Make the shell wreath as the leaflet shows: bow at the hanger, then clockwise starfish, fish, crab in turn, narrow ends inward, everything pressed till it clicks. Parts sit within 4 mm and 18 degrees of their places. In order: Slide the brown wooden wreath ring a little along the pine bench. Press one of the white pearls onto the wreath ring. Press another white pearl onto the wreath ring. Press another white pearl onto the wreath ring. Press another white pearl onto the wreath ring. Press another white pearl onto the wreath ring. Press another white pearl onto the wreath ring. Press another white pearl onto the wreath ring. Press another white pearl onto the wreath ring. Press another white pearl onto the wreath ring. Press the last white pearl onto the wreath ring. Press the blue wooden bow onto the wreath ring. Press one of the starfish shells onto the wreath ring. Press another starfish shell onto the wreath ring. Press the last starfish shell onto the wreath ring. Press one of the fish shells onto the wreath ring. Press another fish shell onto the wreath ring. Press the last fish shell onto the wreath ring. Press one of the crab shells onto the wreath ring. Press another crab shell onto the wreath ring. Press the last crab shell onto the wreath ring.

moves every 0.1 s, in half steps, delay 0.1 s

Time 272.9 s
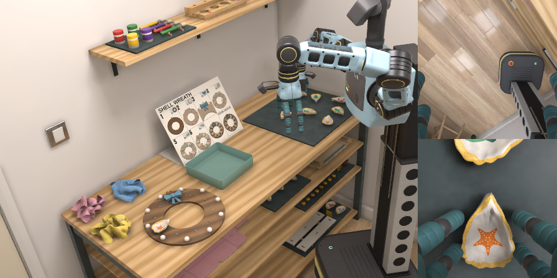C532 R603803845503600501441503419041t519472631i519529631m481532632r481468632e619704783 L545681562496600500493500600112t519566631i519434631m481434631r481566631e620645555

Rt500502499i500497499m500494498r500506498
Rt500502498i500495498m500488497r500512497
Rt500500498i500498498m500490498r500509498
Rm500491499r500508499
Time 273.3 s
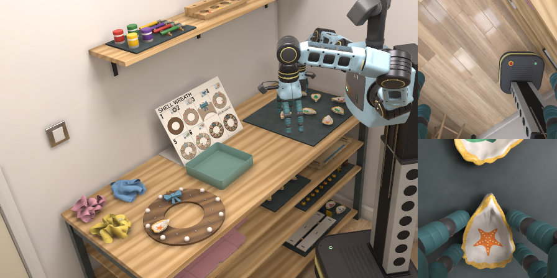C532 R603803845503600501441503419032t519476630i519524631m481532631r481468631e619704783 L545681562496600500493500600112t519566631i519434631m481434631r481566631e620645555

hold
hold
R502480497
R501458496r500509499
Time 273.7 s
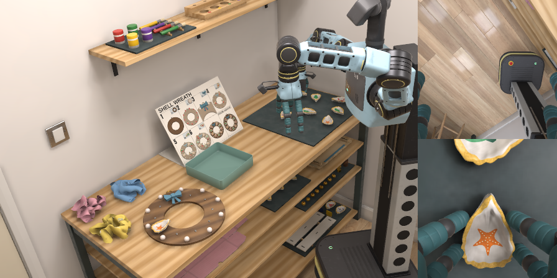C532 R603803845503600501441503419033t519476630i519525630m481532631r481468631e619704783 L545681562496600500493500600112t519566631i519434631m481434631r481566631e620645555

R496432486500506500500
R486416476500512500500
R463412453500518500500t500502499i500497499m500490498r500510498
R440420431500520500500t500503500i500496499m500489498r500511498
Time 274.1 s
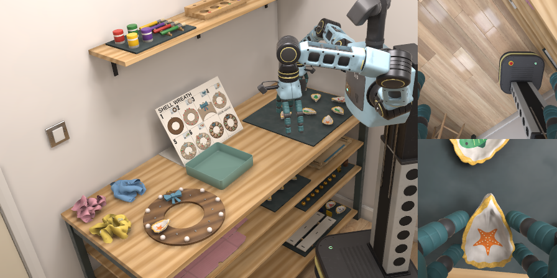C532 R601790841503600502436503423033t519476630i519525630m481532631r481468631e627690784 L546681562496600500493500600112t519566631i519434631m481434631r481566631e620645555

R422442412499522502500
R412464402499522502500
R411484396499524502500
R412494392499524502500
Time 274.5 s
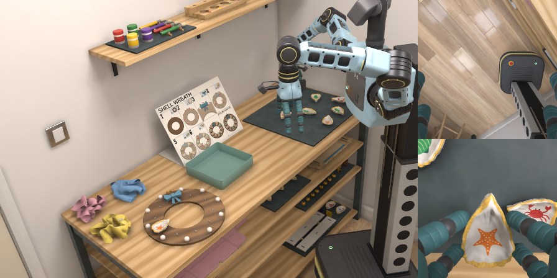C532 R587782826503600502427504432032t519477631i519524630m481532631r481468631e629681783 L545681562496600500493500600112t519566631i519434631m481434631r481566631e619645556

R415500389499524502500
R416500387499524502500
R416500387499524502500
R415498389499524502500
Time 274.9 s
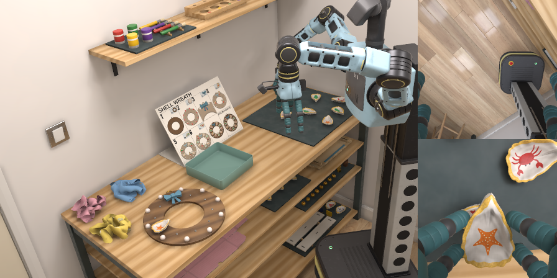C532 R573783807503600502418504443032t519477631i519524630m481532631r481468631e626680783 L545681562496600500493500600112t519566631i519434631m481434631r481566631e620645556

R418498388499524502500
R421500388499524502500
R425502386499524502500
R426502385499524502500
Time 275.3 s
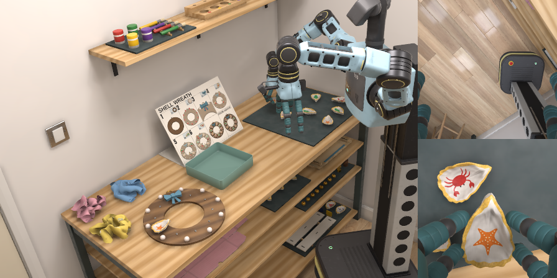C532 R560783790504600501412504454032t519477631i519524630m481532631r481468631e623685783 L545681562496600500493500600112t519566631i519434631m481434631r481566631e620645556

R429500384499524502500
R427498386499524502500
R429498384499524502500
R429498384499524502500
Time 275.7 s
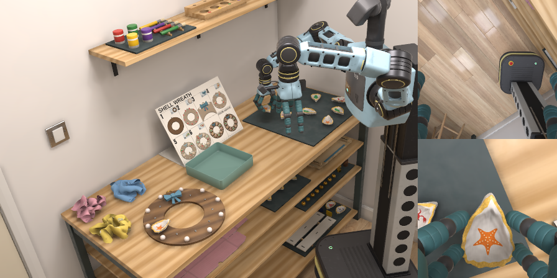C532 R546783767504600500405503468032t519477631i519524630m481532631r481468631e614701783 L545681562496600500493500600112t519566631i519434631m481434631r481566631e620645555

R430498380500524503500
R431496378502524501500
R435496376502524501500
R438496379500524500500
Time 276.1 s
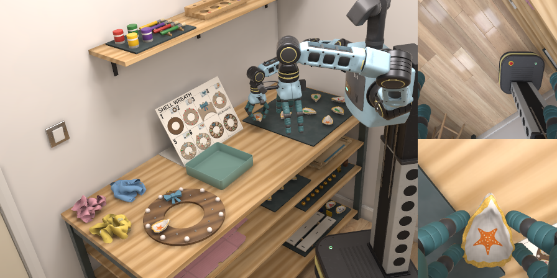C532 R536783749503600500402503480032t519477631i519524630m481532631r481468631e605714778 L545681562496600500493500600112t519566631i519434631m481434631r481566631e620645555

R439496377499524502500
R438496376499524502500
R439498375500524503500
R440500373500522503500
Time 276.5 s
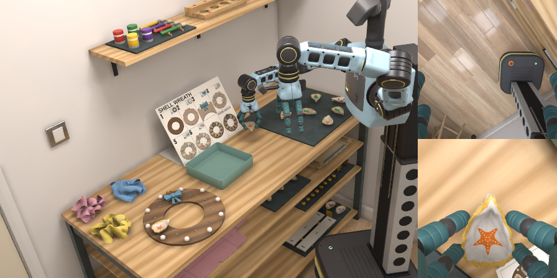C532 R523783725504600499400503497032t519477631i519524630m481532631r481468631e588727762 L545681562496600500493500600112t519566631i519434631m481434631r481566631e620645555

R443500373500522503500
R445498374500524503500
R449500378500524503500
R453506383500524503500e443496395
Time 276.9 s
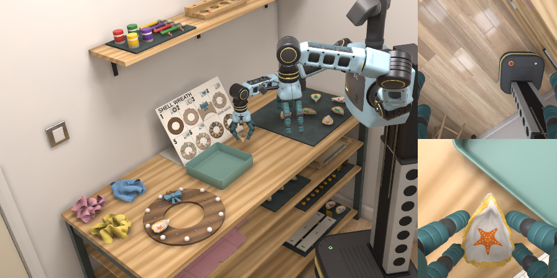C532 R513783704503600499401503511032t519477631i519524630m481532631r481468631e576730744 L545681562496600500493500600112t519566631i519434631m481434631r481566631e620645555

R463514399499520502500
R473516422499516502500
R486514453
R495508481500504503500
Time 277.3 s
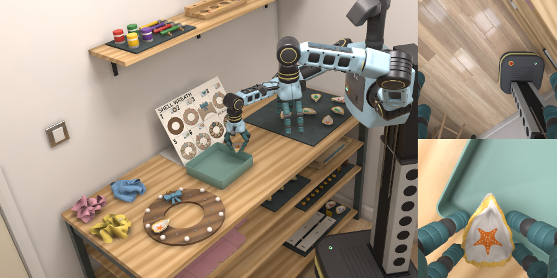C532 R507785688503600499402503521032t519477631i519524630m481532631r481468631e570729730 L545681561496600500493500600112t519566631i519434631m481434631r481566631e620645555

hold
hold
hold
hold
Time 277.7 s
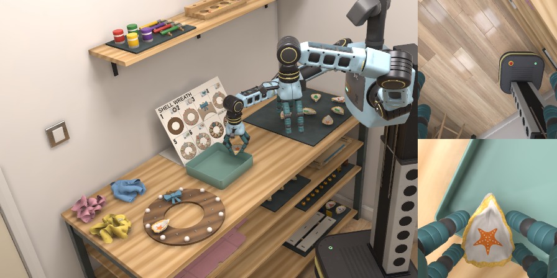C532 R507786688502600499402502521032t519477631i519524630m481532631r481468631e570730730 L545681561496600500493500600112t519566631i519434631m481434631r481566631e620645555

R502498501
hold
R500498503
hold
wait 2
